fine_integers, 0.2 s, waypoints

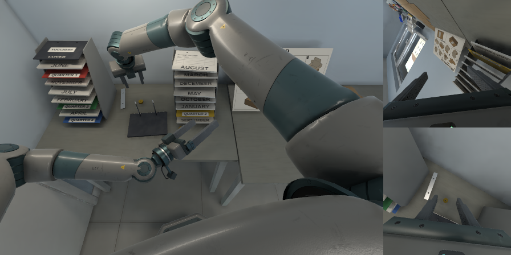R 817 34 142, 37 2 -93, 6 -100 1, 61. L 462 -176 191, 44 -90 -3, 65 34 -67, 128. Base. Camera 124 -21 715, 53 -18 -83, -31 -95 0
81724,3408,14185,-30755,-1008,-5988,6083,46221,-17631,19055,3346,17673,-13967,12800,0,0,0

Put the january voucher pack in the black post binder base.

81730,3393,14224,-30743,-1004,-5991,6083,48108,-18774,16026,-695,18686,-14308,12800,-5,-10,-1
